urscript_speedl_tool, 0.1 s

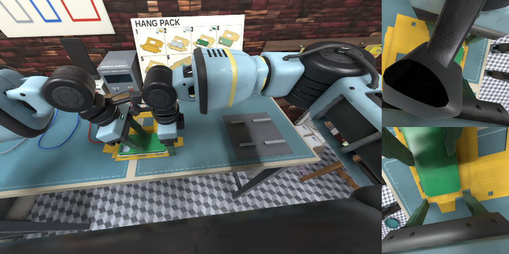R -63 369 231, 0 100 0, -10 0 99, 82. L -160 346 219, 34 94 3, 11 0 -99, 50. Base. Head -6 52. Camera 381, 0 79 62, 100 0 0

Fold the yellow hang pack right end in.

speedl(in_tool([-0.016, -0.002, 0.000, 0.00, 0.00, 0.00]), a=5) # right
rq_move(70) # right
speedl(in_tool([0.000, 0.000, 0.000, 0.00, 0.00, 0.00]), a=5) # left
rq_move(138) # left
set_base([0.000, 0.000, 0.00])
set_head([0.00, 0.00])
